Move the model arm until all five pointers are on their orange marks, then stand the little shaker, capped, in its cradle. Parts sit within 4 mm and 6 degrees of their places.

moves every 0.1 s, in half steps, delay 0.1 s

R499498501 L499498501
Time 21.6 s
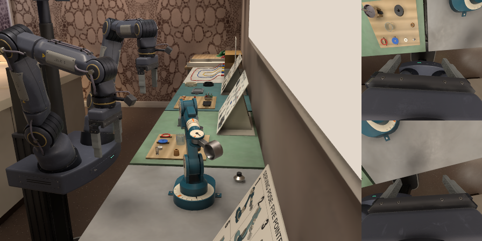C517 R444592482500600500471500404110e374515512 L465569580500600500471500404110e422513646

R499494501 L499494501
R499480501e500482500 L499482501e500482500
R497464503e500464500 L497466503e500464500
R497450503e500454500 L497452503e500454500
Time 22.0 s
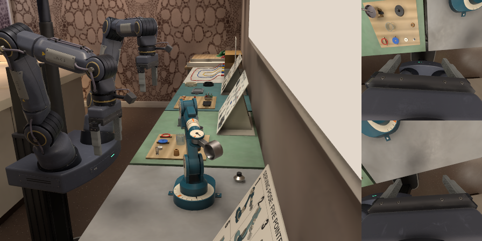C517 R444589482500600500471500404110e374514512 L465566580500600500471500404110e422512646

R499442501e499454501 L499442501e500454500
R499446501e500456500 L499446501e501456499
R499454501e500456500 L499454501e500456500
R499458501e501456499 L497458503e500456500
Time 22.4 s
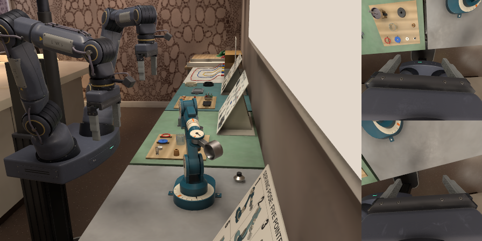C517 R444578482500600500471500404110e374505512 L465555580500600500471500404110e422503646

R499456501e503456500 L497456503e500456500
R499462501e503456500 L499462501e500456500
R497476503e503464500 L499476501e500464500
hold
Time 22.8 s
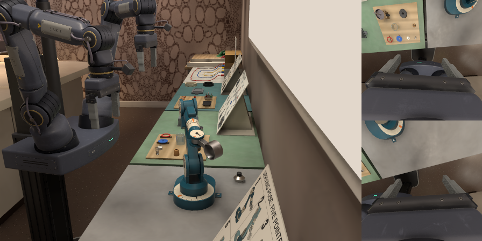C517 R444570482500600500471500404110e374496512 L465547580500600500471500404110e422493646

hold
hold
hold
hold
B500498501
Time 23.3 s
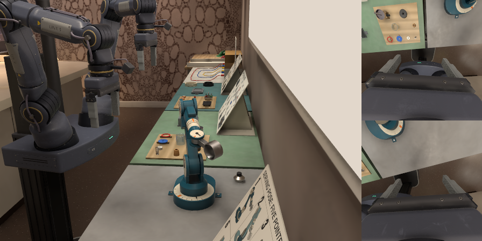C517 R444570482500600500471500404110e374493512 L465547580500600500471500404110e422491646

R499498501 B501490502
B502479505
B502468508
B503458511
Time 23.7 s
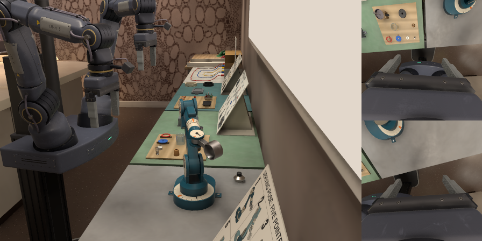C517 R444570478500600500472500404110e374493505 L465547576500600500472500404110e420491639

B504450513
B505443515
B505437517
B506432518
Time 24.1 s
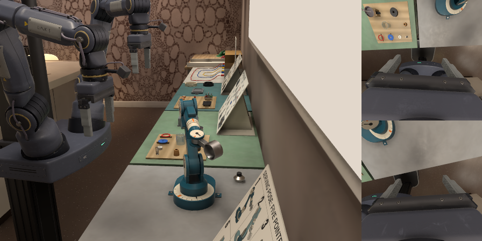C517 R444570462500600500475500403110e373493489 L461547561500600500475500403110e415491624

B506430517
B506430518
B506432517
B505437516
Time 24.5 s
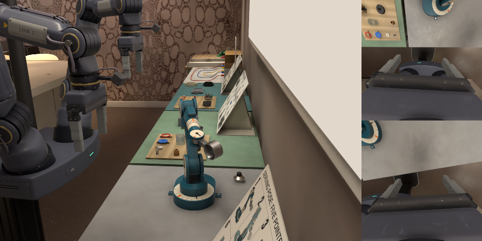C517 R445570437500600500480500402110e373493460 L457547537500600500480500402110e408491598

B505440516
B504447514
B503457511
B502466509
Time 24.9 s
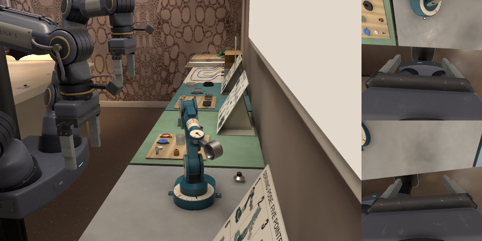C517 R447570414500600500485500401110e373493432 L454547514500600500485500401110e401491571

B502477506
B501488503
hold
hold
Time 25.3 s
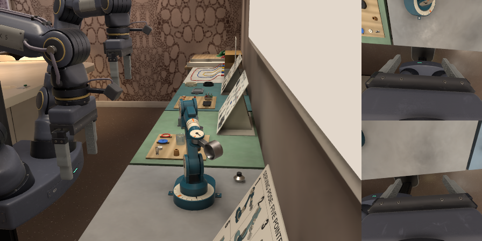C517 R448570407500600500487500401110e374493426 L453547507500600500486500401110e400491566

hold
hold
hold
hold
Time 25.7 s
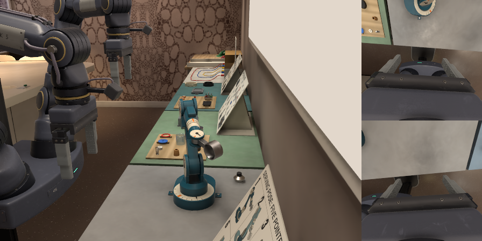C517 R448570408500600500487500401110e374493426 L453547508500600500486500401110e400491565

hold
L500502500503502497460
L504506498507506495500
L508514494514512491500
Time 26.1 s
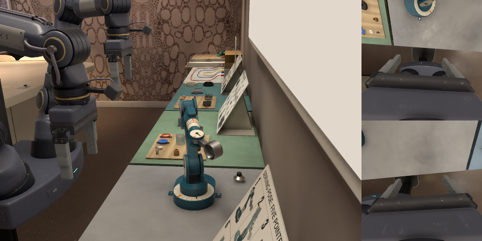C517 R448570408500600500487500401110e374493426 L454547507501600501485502401110e400491565

L515520492519518485500
L518526489523522480500
L521528489524522479500
L520528486526522480500
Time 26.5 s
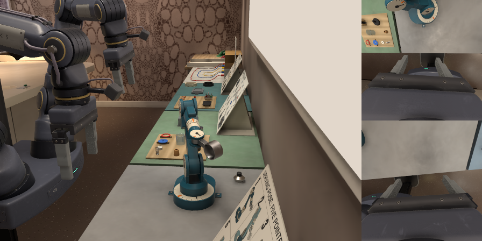C517 R448570408500600500487500401110e374493426 L457552505513598515473518405070e403491561

L522526487526522480500
L522526487527524478500
L522524487524524479500
L520524486524524479500
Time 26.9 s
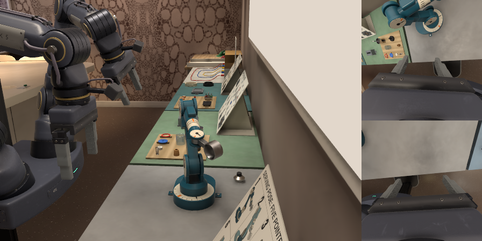C517 R448570408500600500487500401110e374493426 L462558502530591529463540416070e405492553

L520524486526524480500
L522526484527524478500
L522524484527524478500
L520522486524522479500
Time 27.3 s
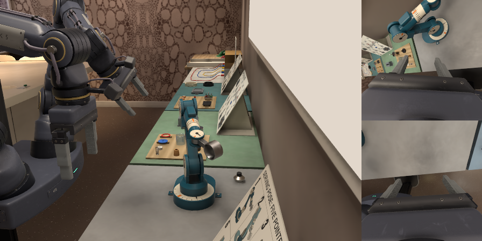C517 R448570408500600500487500401110e374493426 L467563499549578539457560433070e406493544

L520522486524522479500
L522522484526522480500
L522524482526524480500
L522522482526524480500
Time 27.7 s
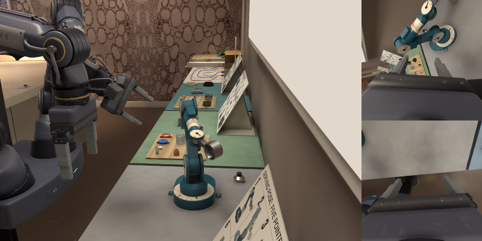C517 R448570408500600500487500401110e374493426 L472568495566562543458577453070e407495535

L519522482524524479500
L519522482526524480500
L519522482526524480500
L520522480526524480500
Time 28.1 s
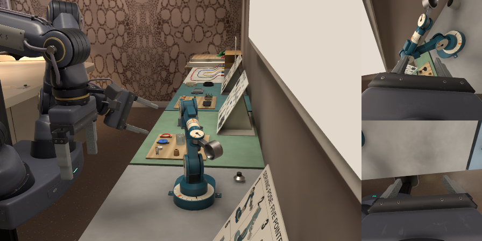C517 R448570408500600500487500401110e374493426 L477573490581543540464590476070e408498525

L520520480524522479500
L519522479524522479500
L519522479526524480500
L519522479526524480500
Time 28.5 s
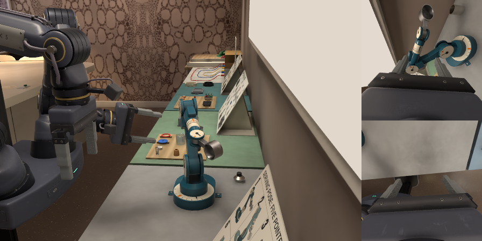C517 R448570407500600500487500401110e374493426 L481578486592524532475597498070e408503515

L516520479526524480500
L516520479524522481500
L513518482520520483500
L509514487515514486500
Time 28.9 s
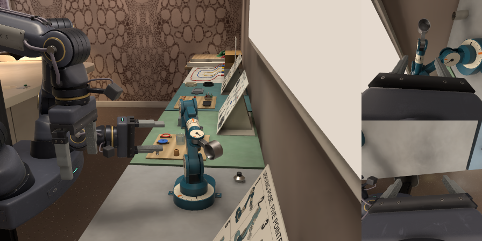C517 R448570407500600500487500401110e374493426 L485583481598506519490598519070e409510504

L504508493509508492500
L501502499505504497500
L499498501501502499500
hold
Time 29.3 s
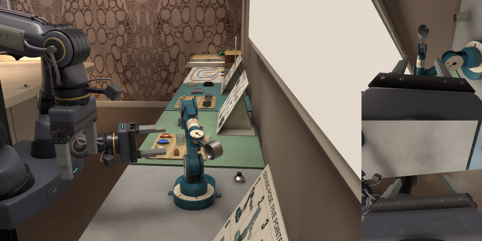C517 R448570407500600500487500401110e374493426 L487584479599500513497596526070e409514500

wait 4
L498498506
hold
hold
hold
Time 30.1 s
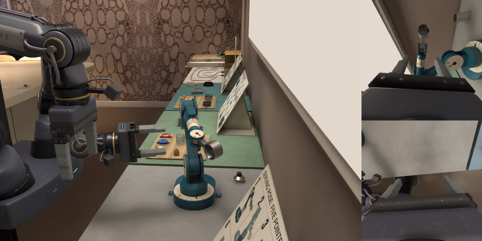C517 R448570408500600500487500401110e374493426 L486584479599500513497597526070e409514500

L510498504
L526498507
L552500511
L570500511
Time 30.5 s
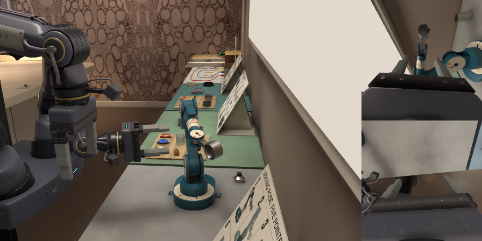C517 R448570407500600500487500401110e374493426 L490584480599500513497597526070e410514500

L577500512500498500500
L576500514
L564500512
L555498511
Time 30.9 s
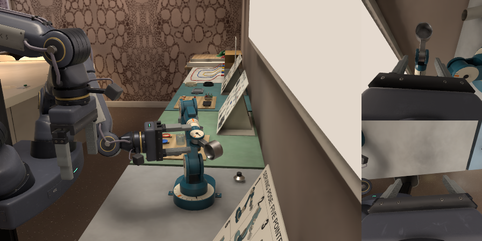C517 R448570407500600500487500401110e374493426 L507585482599500514496597526070e418518502

L539498508
L522498506
L509498502
L502498504
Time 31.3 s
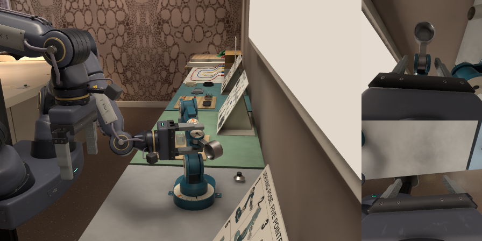C517 R448570407500600500487500401110e374493426 L514585483599500514497597526070e423520503

hold
L497498503499500501460
L497498503499500501460
L497498503500500500460
hold
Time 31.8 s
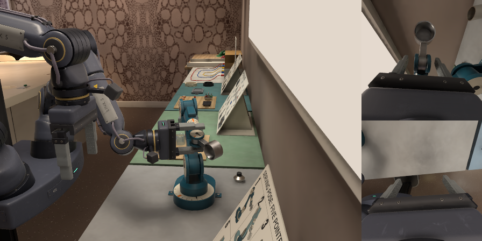C517 R448570408500600500487500401110e374493426 L514585483599501514496597525070e423519504

hold
hold
hold
L499498501499500499468
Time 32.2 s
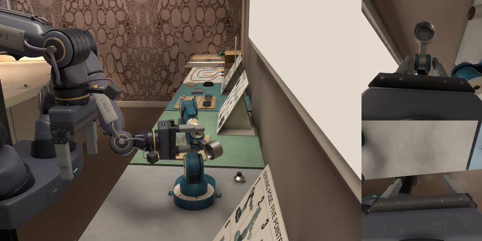C517 R448570407500600500487500401110e374493426 L514585483599500514496597526050e423519504

hold
L499498501
L499498501500500500500
hold
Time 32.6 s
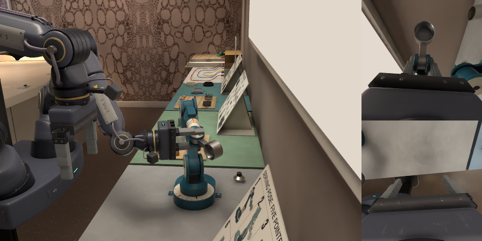C517 R448570408500600500487500401110e374493426 L514585483599500514496597525035e423520503

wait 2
L499492501496500499500
L499484499490500499500
L500470497480500498500
L500456494472500499500
L500442497464500498500
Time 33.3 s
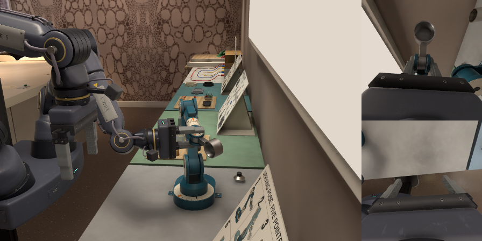C517 R448570407500600500487500401110e374493426 L514583483599500514497598521035e422518505

L499438499460500497500
L499434501459500495500
L499434507462500498500
L498442509466500499500
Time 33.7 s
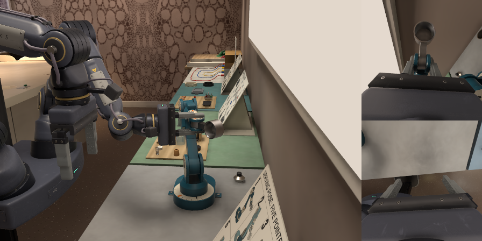C517 R448570407500600500487500401110e374493426 L514571482599502514499600494035e421511512

L498454511473500497500
L498462511479500497500
L498464506482500500500
L500484479499502507500
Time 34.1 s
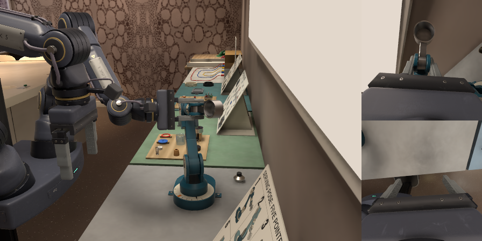C517 R448570407500600500487500401110e374493426 L514562483599504513500596472035e419506519

L504506447519504514500
L508524424535506518500
L506534420539506519500
L505542425541506517500
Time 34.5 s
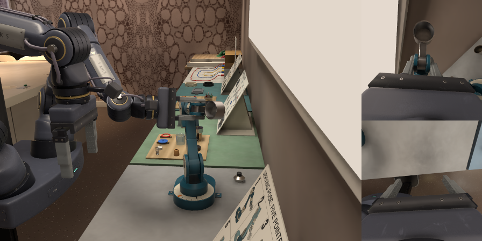C517 R448569408500600500487500401110e374493426 L515563478599511513492598479035e419507517

L503546430538508517500
L498542445532508515500
L495536458525508514500
L492536464522508514500
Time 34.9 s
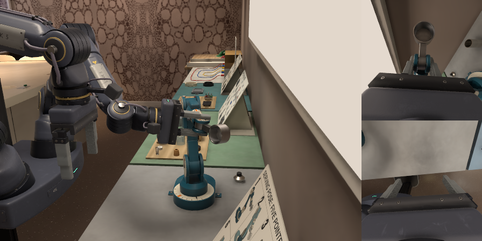C517 R448570408500600500487500401110e374493426 L517570466597518516482598503035e421515508

L489536467522508517500
L478538467523512523500
L467538468522518530500
L453534475518520534500
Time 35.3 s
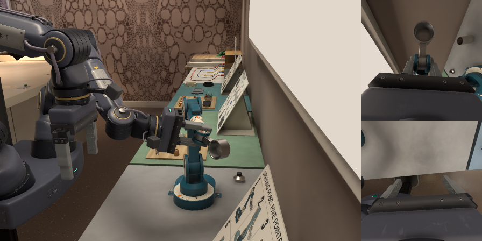C517 R448570408500600500487500401110e374493426 L516576460595525516472595516035e423518505

L448530481515522537500
L442528487514522539500
L441528488517520539500
L439528491519520538500
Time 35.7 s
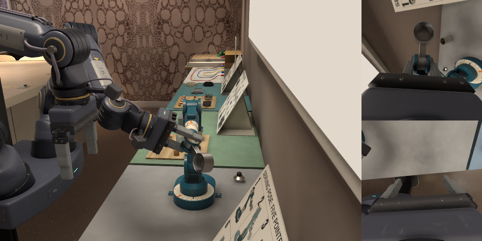C517 R448570408500600500487500401110e374493426 L508581457589546507454584529035e423513512

L437528495521518537500
L435526501522518535500
L435526504523518534500
L437526508525518532500
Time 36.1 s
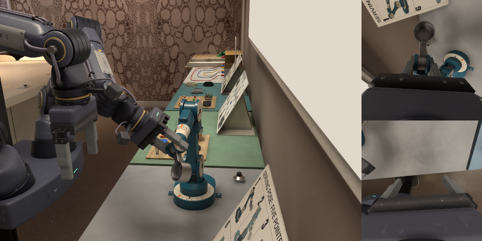C517 R448570408500600500487500401110e374493426 L497585457576565503440567544035e424510518

L436526512528518532500
L436526518529516531500
L435528522531516528500
L436528527533516526500
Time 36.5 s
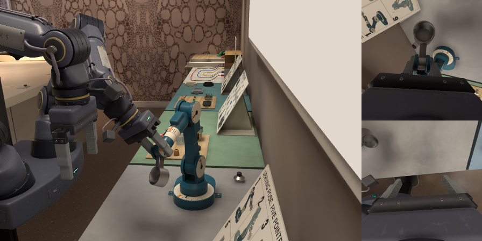C517 R448570408500600500487500401110e374493426 L486589460561579507434545560035e426509522

L438526531533514526500
L443526535534512525500
L446526537534510522500
L451524537532510518500
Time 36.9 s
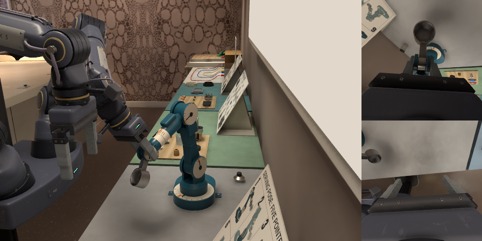C517 R448570408500600500487500401110e374493426 L476592465549585519435521573035e427509522

L460520534525508514500
L470516525519504509500
L478514518513502506500
hold
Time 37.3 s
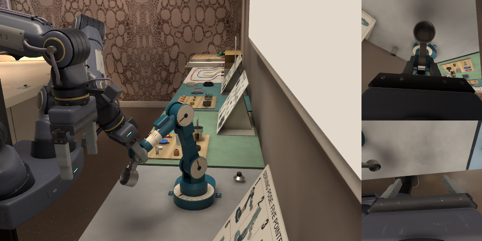C517 R448570407500600500487500401110e374493426 L469595471543585532439501579035e426510520

hold
L490508505503498503500
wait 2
L490508505503498503500
L490508505504496504500
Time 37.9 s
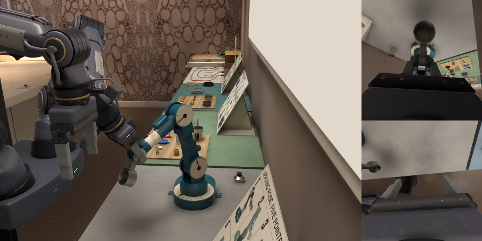C517 R448570408500600500487500401110e374493426 L469595471542585533439500579035e427510520

hold
L490508505503498503500
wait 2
L492514506501498501535
hold
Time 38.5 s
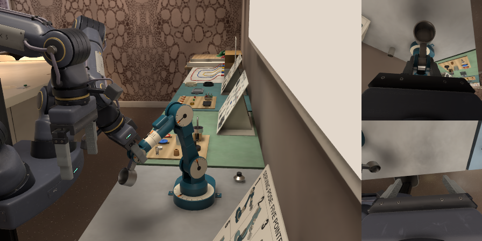C517 R448570407500600500487500401110e374493426 L469595472541585534438498579035e427511520

L492514506
hold
hold
hold
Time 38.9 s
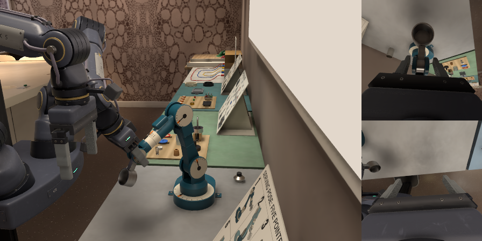C517 R448570408500600500487500401110e374493426 L468597472541584535438497578066e427511519

L497502500501500499500
L496506499505502494500
L493512496509502487500
L488522495516500479500
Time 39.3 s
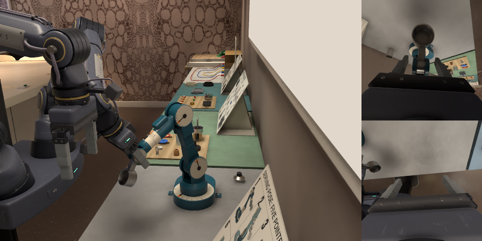C517 R448570408500600500487500401110e374493426 L468597472542583536438497578070e427512518

L485528492520500472500
L485530490522502469500
L484528488522502469500e472542430
L484526488521502470500
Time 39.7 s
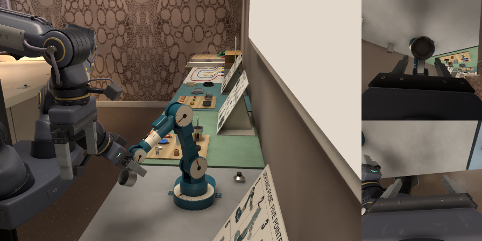C517 R448570407500600500487500401110e374493426 L466603470556569546438498578070e421517505

L485522492517500475500
L490514496512500484500
L494508500506500490500
hold
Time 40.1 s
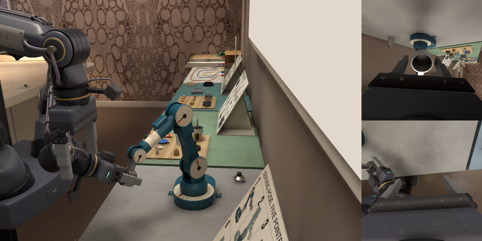C517 R448570407500600500487500401110e374493426 L463608467567552554438499578070e416525494

hold
hold
L499498501500500500469
hold
hold
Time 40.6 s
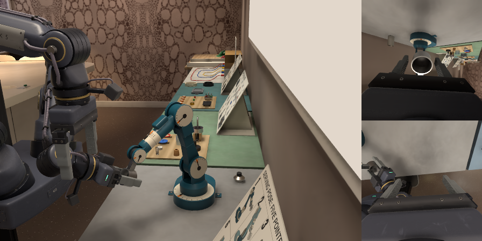C517 R448570408500600500487500401110e374493426 L463608467568550554438499578070e416526493

hold
hold
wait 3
L497500503499500501500
L494498500495500506500
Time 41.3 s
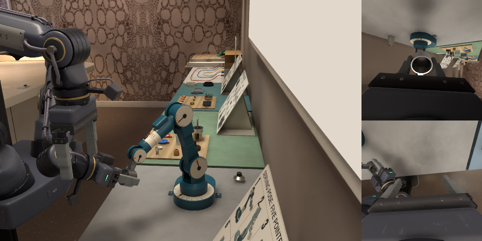C517 R448570407500600500487500401110e374493426 L463608467568550554438499578049e415526493

L491498498491500513500
L487496494484500521500
L484494491479500527500
L482492490476500530500
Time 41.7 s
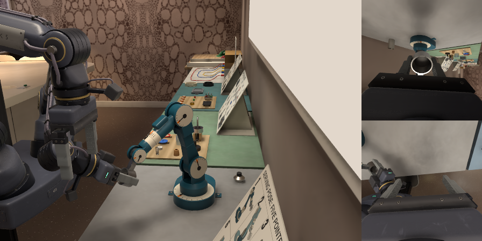C517 R448570408500600500487500401110e374493426 L462608466563558551438499578049e417523496

L481490488475500531500
L481486488475500531500
L481486488475498528500
L482484490475498528500
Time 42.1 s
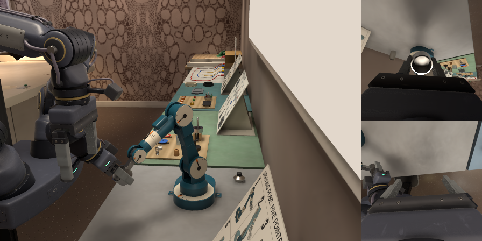C517 R448570408500600500487500401110e374493426 L459606464548578539438498579049e423517506

L482482490474498530500
L482480490474498530500
L484480491475498528500
L484478491476498530500
